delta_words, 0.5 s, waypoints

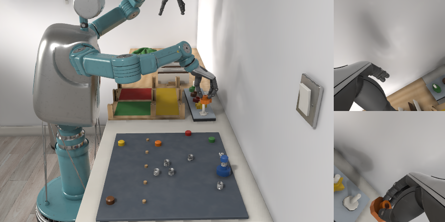R 162 519 1328, 2 100 -2, 100 -2 8, 16, tips 16 31 124, 21 62 125, 4 63 125. L 24 238 1756, 0 100 0, -97 0 -25, 96, tips 15 12 123, 21 -106 124, 4 -106 125. Base. Camera 652, 0 41 91, 100 0 0

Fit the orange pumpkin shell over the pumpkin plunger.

R right 4 down 7 away 52 ccw 4 close 15t501507498i500494498m500499500 L right 0 B500500500
